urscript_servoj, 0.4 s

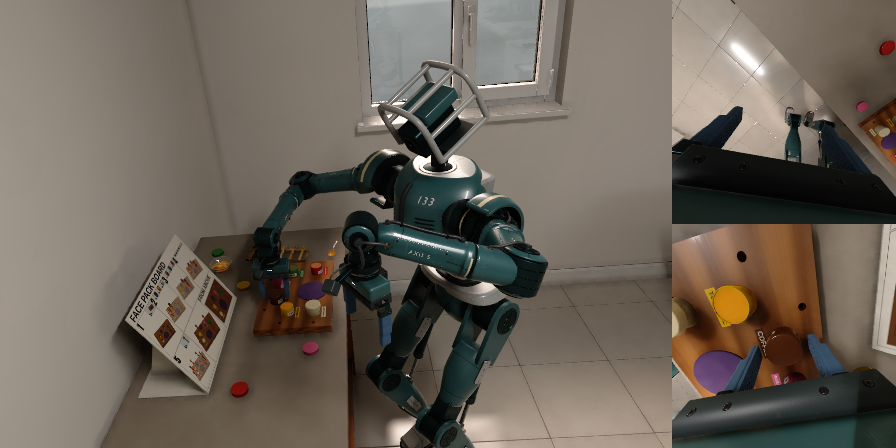R joints 63 61 -76 104 -105 84 -16, 435 -305 54, 0 0 -100, 85 -53 0, 64. L joints 116 52 -93 88 106 -108 39, 470 299 351, 0 0 -100, 0 -100 0, 110. Torso joints 375. Base. Camera 892 992 1017, -42 -77 -47, -85 51 -9
servoj([1.0989, 1.0635, -1.3195, 1.8170, -1.8344, 1.4672, -0.2761]) # right
rq_move(106) # right
servoj([2.0302, 0.9069, -1.6234, 1.5420, 1.8529, -1.8858, 0.6728]) # left
rq_move(0) # left
set_torso([0.375])
set_base([0.000, 0.000, 0.0000])

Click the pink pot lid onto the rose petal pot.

servoj([1.1168, 1.0638, -1.3091, 1.8301, -1.8222, 1.4932, -0.2677]) # right
set_base([0.000, 0.000, -0.0002])
